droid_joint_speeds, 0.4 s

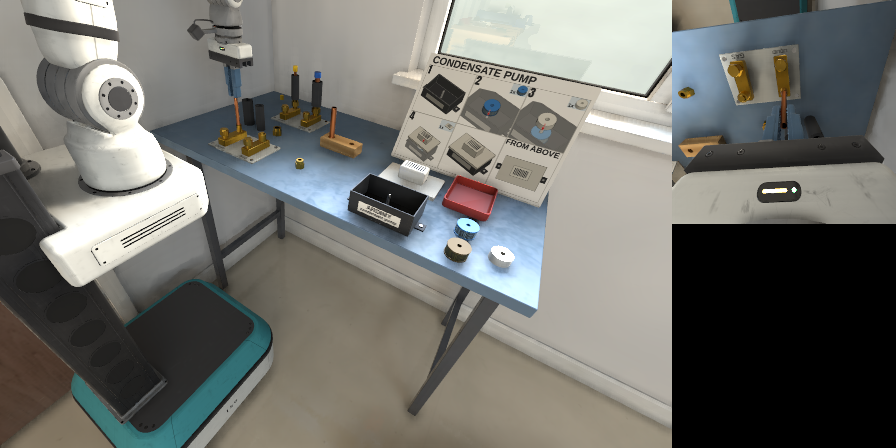R joints -9 7 132 0 41 9, 411 58 939, -1 0 -100, 0 100 0, 9. Torso joints 454. Camera -177 -624 1222, 67 36 -64, 54 -84 9

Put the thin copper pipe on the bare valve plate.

[0.00, 0.01, 0.00, 0.00, -0.01, 0.00, 0.93, 0.000]
